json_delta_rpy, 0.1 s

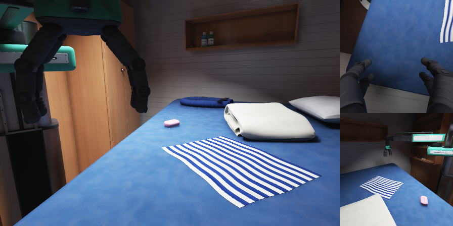R 733 139 256, 0 0 -100, 22 98 0, 108, tips 18 -62 147, 18 62 147, -18 62 147, -18 -62 147. Camera 1011 84 298, -82 53 -21, 54 84 -2

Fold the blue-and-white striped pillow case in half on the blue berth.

{"arm": {"position": {"x": 1.1, "y": 15.2, "z": 0.0}, "rotation": {"roll": 0.0, "pitch": 0.0, "yaw": -7.7}, "grip": 0.75, "thumb": {"thumb_x": 0.0, "thumb_y": 1.5, "thumb_z": 0.9}, "index": {"index_x": 0.0, "index_y": -4.4, "index_z": 0.9}, "middle": {"middle_x": 0.0, "middle_y": -4.4, "middle_z": 0.9}, "ring": {"ring_x": 0.0, "ring_y": 4.4, "ring_z": 0.9}}}
